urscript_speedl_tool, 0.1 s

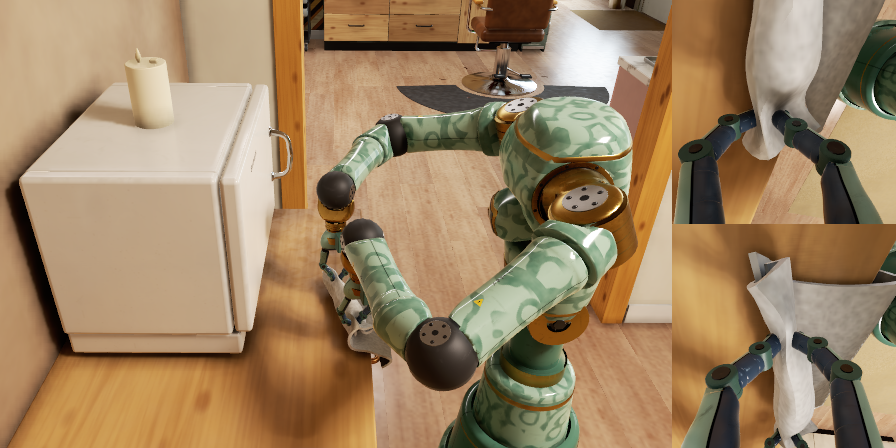R 3 673 917, 1 99 -11, 96 2 27, 3, tips 0 -5 98, 0 8 99. L 43 673 792, 0 99 11, 96 -3 26, 5, tips 0 -2 96, 0 -18 96. Camera 1603, 0 52 85, 100 0 0

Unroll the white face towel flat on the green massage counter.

speedl(in_tool([0.028, -0.108, 0.041, 0.22, 0.07, -0.25]), a=5) # right
rq_move(255) # right
set_thumb([0.000, 0.000, 0.000]) # right
set_index([0.000, 0.000, 0.000]) # right
speedl(in_tool([0.029, -0.077, 0.040, 0.20, 0.06, -0.20]), a=5) # left
rq_move(255) # left
set_thumb([0.000, 0.000, 0.000]) # left
set_index([0.000, 0.000, 0.000]) # left
